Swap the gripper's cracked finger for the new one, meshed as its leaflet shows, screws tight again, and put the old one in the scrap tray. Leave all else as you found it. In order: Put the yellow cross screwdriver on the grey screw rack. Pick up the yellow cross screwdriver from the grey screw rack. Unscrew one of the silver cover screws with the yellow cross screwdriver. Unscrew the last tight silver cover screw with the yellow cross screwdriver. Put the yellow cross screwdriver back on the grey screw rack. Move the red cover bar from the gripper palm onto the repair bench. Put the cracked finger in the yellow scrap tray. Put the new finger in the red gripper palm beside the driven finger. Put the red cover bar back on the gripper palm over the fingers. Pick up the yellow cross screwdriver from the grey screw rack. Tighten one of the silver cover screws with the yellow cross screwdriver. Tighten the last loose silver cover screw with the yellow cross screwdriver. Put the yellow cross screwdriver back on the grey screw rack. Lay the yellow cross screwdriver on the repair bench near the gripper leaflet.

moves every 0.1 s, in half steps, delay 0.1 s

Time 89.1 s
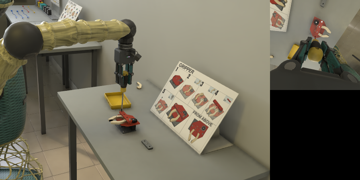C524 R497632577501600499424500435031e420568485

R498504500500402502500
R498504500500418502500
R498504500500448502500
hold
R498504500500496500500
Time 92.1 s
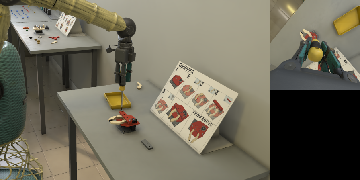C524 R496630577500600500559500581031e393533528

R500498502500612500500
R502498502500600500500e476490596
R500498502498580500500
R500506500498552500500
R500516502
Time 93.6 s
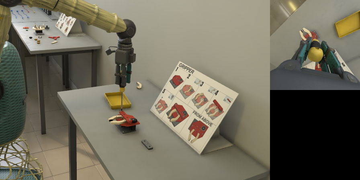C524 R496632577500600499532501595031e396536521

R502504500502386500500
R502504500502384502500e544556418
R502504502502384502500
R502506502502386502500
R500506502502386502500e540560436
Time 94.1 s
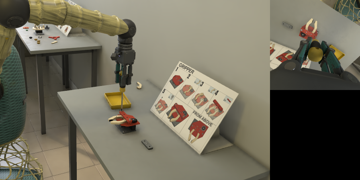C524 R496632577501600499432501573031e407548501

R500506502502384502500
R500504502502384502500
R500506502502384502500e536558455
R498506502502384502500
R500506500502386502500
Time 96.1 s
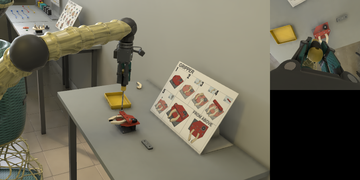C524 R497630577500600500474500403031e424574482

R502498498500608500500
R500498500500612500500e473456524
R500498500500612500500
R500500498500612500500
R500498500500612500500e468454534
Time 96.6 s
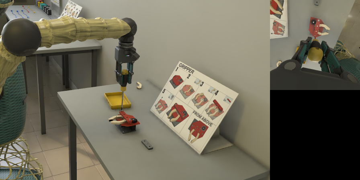C524 R497630577500600501405500470031e417563488

R498496502500612500500
R500498500500612500500e466450545
R498498500498612500500
R498498500498612500500e463450557
R498498500500612500500
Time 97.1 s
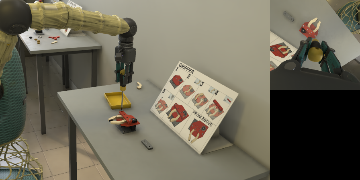C524 R497630577500600501428500569031e408549499

R498498500500612500500
R498498500500612500500e462454576
R498498502498612500500
R498498502498612500500e463462588
R498498502500612500500
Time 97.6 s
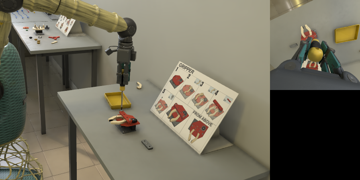C524 R496630577500600500526500597031e397537519

R498498502500612500500
R500498502500612500500e469476603
R500500502498610500500
R500500500498596498500e478490592
R500500500500574498500
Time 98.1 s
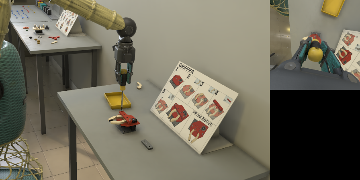C524 R496630577500600500597500524031e388529546

R500508500500542500500
R500516500500512500500
R500512502500476500500
R500504500500444500500
R500506498500416500500
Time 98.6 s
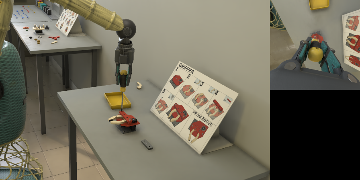C524 R496632577501600500600499495031e387529554

R500506498500398502500e529514395
R500506500500388502500
R500506498500386500500
R500506498500386500500e536534392
R500506498500384500500
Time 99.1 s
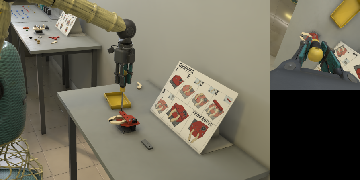C524 R496632577501600499564500577031e393533530

R502506498502384502500
R502506500500386502500e543550412
R502506500500386500500
R502506500502386500500
R500506500502386502500e541556428
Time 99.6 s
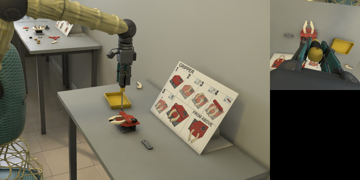C524 R497632577501600499473501596031e404544507

R500506500502386502500
R502504500502384502500
R500504502502384502500e539558446
R500504502502386500500
R500504502502386502500e535556459
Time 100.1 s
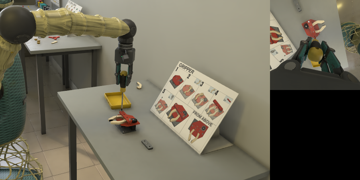C524 R497632577501600499402501522031e414558491

R500504502500386502500
R500504502500386500500e532554468
R498504500502388500500
R498504498502390502500
R498506500500404502500e523542479
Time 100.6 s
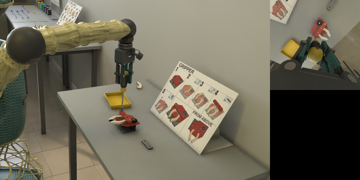C524 R497632577501600500442500419031e422571483

R500506500500422502500
R500506500500452502500
hold
R500506500500496500500
hold
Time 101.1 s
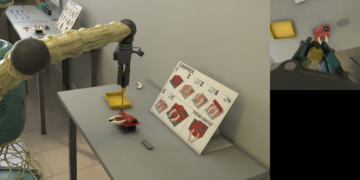C524 R497632577500600500495500400031e426577480

R500504500
R500498500
R500492500
R500488500500522500500
R500490500500552500500
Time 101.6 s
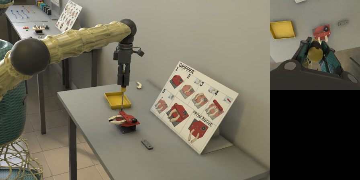C524 R497631577500600500496500400031e425577480

R500494502500578500500e485474512
R502498500500596500500
R502498498500606500500
R498498500500610500500e473456522
R498498500500612500500
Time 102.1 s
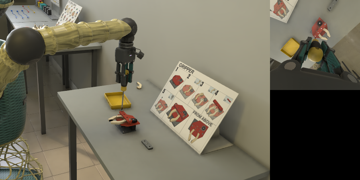C524 R497630577500600501428500430031e420569484

R500500498500612500500
R498498500500612500500e468454532
R496496501500612500500
R498498500500612500500
R498498500500612500500e464450549
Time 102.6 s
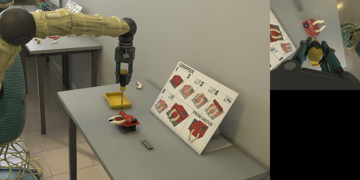C524 R497630577500600501402500519031e412556493

R498498502500612500500
R500498500500612500500e464450561
R498498500498612500500
R498498502498612500500e462454576
R498498502500612500500
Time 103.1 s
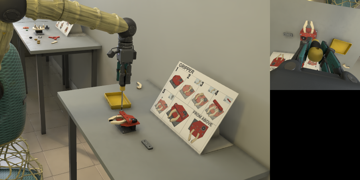C524 R496630577500600500480500598031e402542509

R498498502500614500500
R498498502500612500500e466464591
R501498504500612500500
R500500500500612500500e469474601
R500498500498610500500
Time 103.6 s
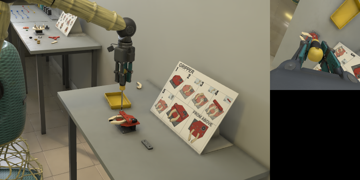C524 R496630577500600501577499564031e392532533

R500498502498598500500e476488594
R501500504500580500500
R500508500500550500500
R500514498
R500512500500482500500
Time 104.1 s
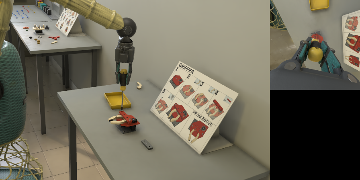C524 R497630577500600500600500491031e386529555

R500506500500450500500
R498506500500422500500e518506421
R500506500500400500500
R500506498500388500500e532520389
R500506498500386500500
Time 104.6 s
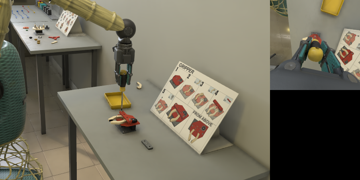C524 R496632578500600499592500540031e390530542

R499504496502386500500
R500504498502386500500e539542396
R502504498502386500500
R502506500502384500500
R502506500502384500500e543552416
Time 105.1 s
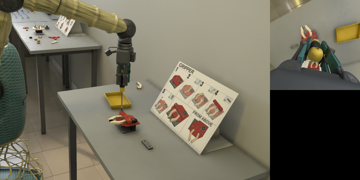C524 R496632577501600499509501600031e399539515

R502506500502386500500
R502506500502386502500e543558428
R502506500502386502500
R502506502502386502500e541558440
R500506502502384500500
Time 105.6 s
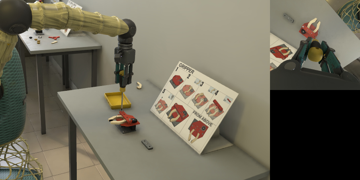C524 R497632577501600499417501556031e410552497

R500506502502384502500e536558453
R500504502500386502500
R500504502500386502500e535554463
R498504502502386502500
R498504500502388502500
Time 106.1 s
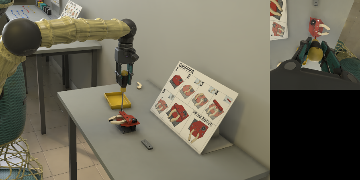C524 R497631577501600499412500453031e419566486

R498504500500390500500e527550474
R500504500500402500500
R500504500500418502500
R500504500500446502500
R500504500500476500500
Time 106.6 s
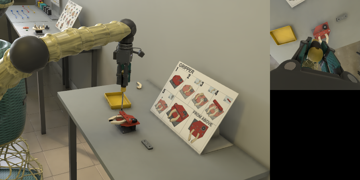C524 R497631577500600500479500402031e425576481

hold
hold
R500498502
R500490502500504500500
R500488502500528500500e496492503
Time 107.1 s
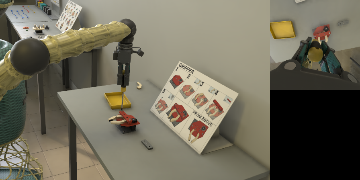C524 R497631577500600500496500400031e426577480

R500490500500556500500
R500496498500582500500
R500498498500598500500
R500498498500608500500e474462518
R500498500500612500500
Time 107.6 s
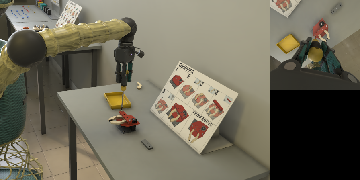C524 R497630577500600500441500419031e422570483

R500498500500612500500
R498496500500612500500e469454528
R498498500500612498500
R500500498500612500500
R498498500500612500500e465452543
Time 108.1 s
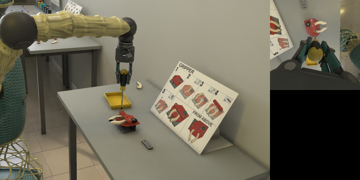C524 R497630577500600501401500512031e413558491

R498498502500612500500
R498500500500612500500e465450555
R498498500500612500500
R498498502500612500500e463452569
R498498502500612500500
